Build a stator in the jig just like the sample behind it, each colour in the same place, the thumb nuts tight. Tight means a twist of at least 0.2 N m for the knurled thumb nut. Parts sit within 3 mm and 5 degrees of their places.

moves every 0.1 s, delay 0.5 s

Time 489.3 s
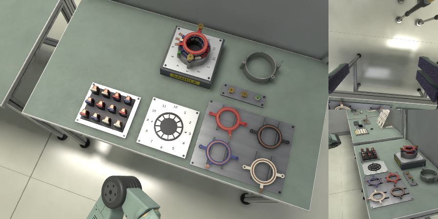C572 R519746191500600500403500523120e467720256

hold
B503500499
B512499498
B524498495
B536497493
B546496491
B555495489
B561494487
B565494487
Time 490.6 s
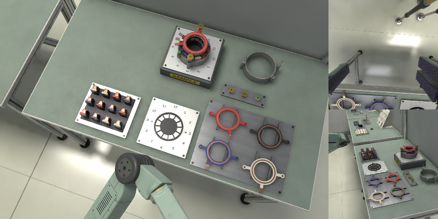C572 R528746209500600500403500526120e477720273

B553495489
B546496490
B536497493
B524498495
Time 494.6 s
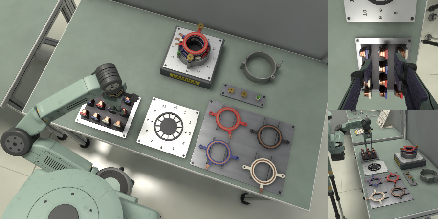C572 R457760340500600500467500406042e381727299

R499522500
R499527500
R499524500
R499517500
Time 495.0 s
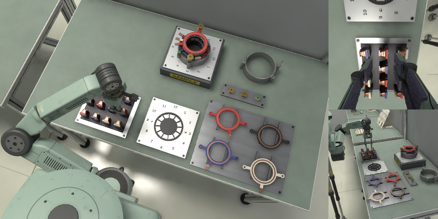C572 R457760340500600500467500406042e381727299

R499508500
R500503500
hold
hold
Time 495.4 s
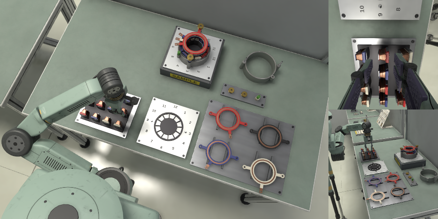C572 R456770340500600500467500406042e380731299

R500507500
R500515500
R500523499
R500525499
R500521499
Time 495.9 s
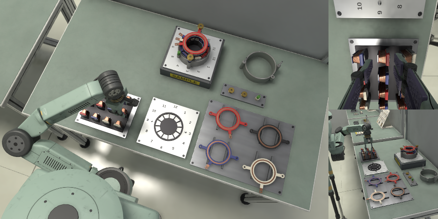C572 R456773340500600500467500406042e379733299

R500514500
R500507500
hold
hold
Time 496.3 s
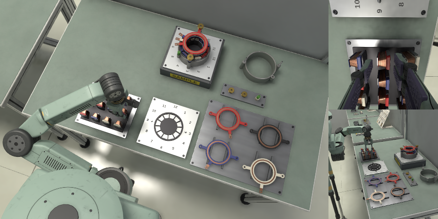C572 R456779340500600500467500406042e378736299

R500500500500500500478
hold
hold
hold
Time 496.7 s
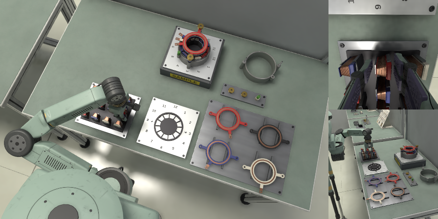C572 R456785340500600500467500406042e377739299

hold
hold
hold
hold
hold
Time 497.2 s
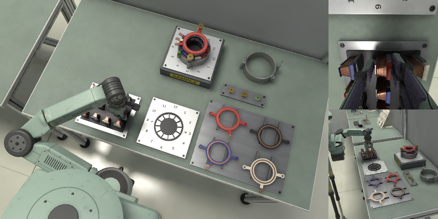C572 R456785340500600500467500406031e377739299

hold
R500491500
R500479500
R500463500
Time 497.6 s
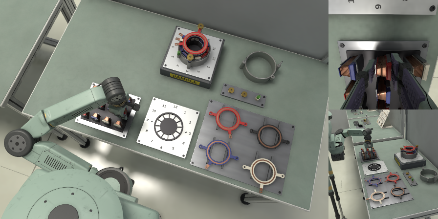C572 R456785340500600500467500406029e377739299

R503452498500501500500
R516452491500506500500e513472506
R531462481500512500500e519472514
R544481473500518500500
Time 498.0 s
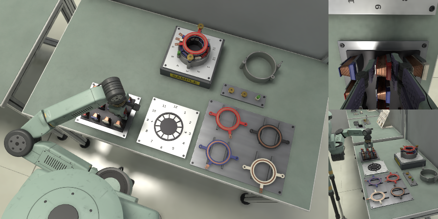C572 R456784340500600500467500406029e377739299

R551497469500520500500
R552505469500521500500
R552505469499520499500
R545506472499518499500
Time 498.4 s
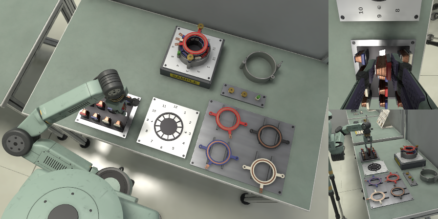C572 R458767339500600500464500407029e380730300

R536508478499514499500
R522510487500509499500
R511510493500505499500e510506512
R504507497e504509508
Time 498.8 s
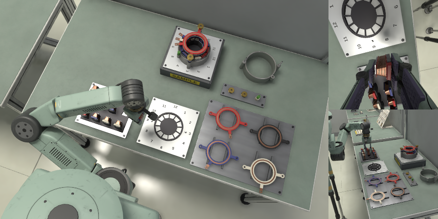C572 R478763327499600501441500420029e392723312

hold
hold
hold
R500508501
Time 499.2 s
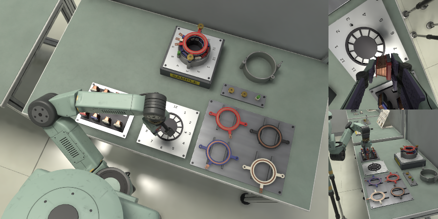C572 R493766318500600500425500434029e404719322

R501518501
R502524501
R502523501
R502520501
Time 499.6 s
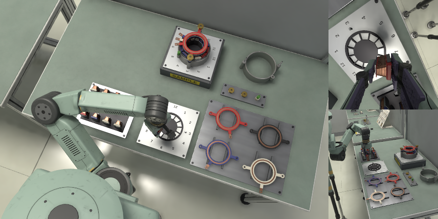C572 R494768317500600500424500435029e405722324

R501516502
R501512501
R500510500
R500509500
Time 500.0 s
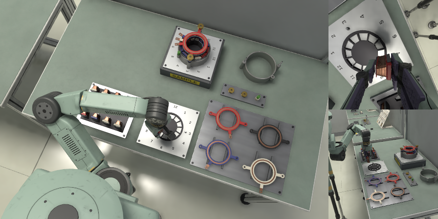C572 R495774317500600500424500435029e405724325

R500508500
R500505500
hold
hold
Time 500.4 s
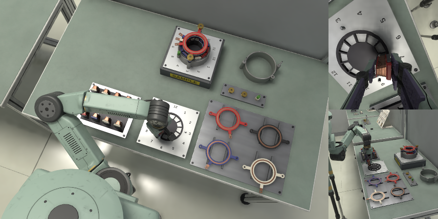C572 R495782318500600500424500435029e405727327

R500499500
hold
hold
hold
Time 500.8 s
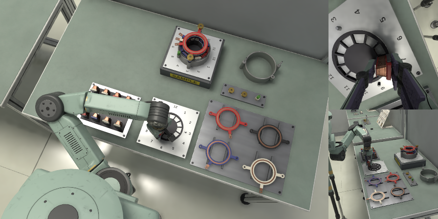C572 R495785318500600500424500435029e405728327

R500500500500500500513
hold
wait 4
R500496500
R500486500
